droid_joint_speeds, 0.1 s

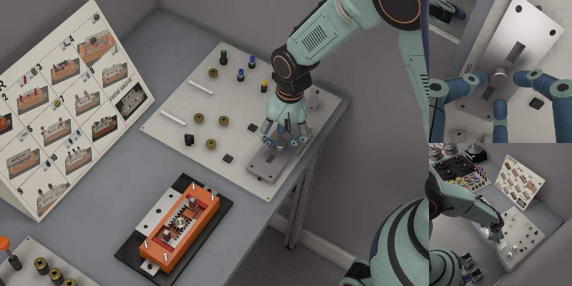R joints 10 20 126 8 27 -17, 367 -54 49, 0 5 -100, 100 0 0, 36, tips 0 -26 147, 22 13 146, -23 13 146. Torso joints 287. Base. Camera 47 704 1153, 32 -49 -81, -83 -56 0

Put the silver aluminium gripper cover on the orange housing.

[-0.01, 0.12, 0.02, 0.04, -0.14, -0.03, 0.75, 0.000, 0.000, 0.000, 0.000, 0.000, 0.000, 0.000, 0.000, 0.000, 0.000, 0.000, 0.000, 0.00]
